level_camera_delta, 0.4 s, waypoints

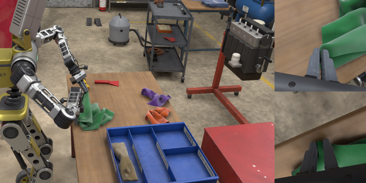R -282 1114 1575, -1 100 7, -7 -7 100, 13. L -262 1039 1828, 52 82 -24, -42 0 -91, 5. Base. Camera 1130, 4 49 87, 100 -7 0

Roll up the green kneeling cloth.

R499501505500500500492 L500500500499500499502 B500500500
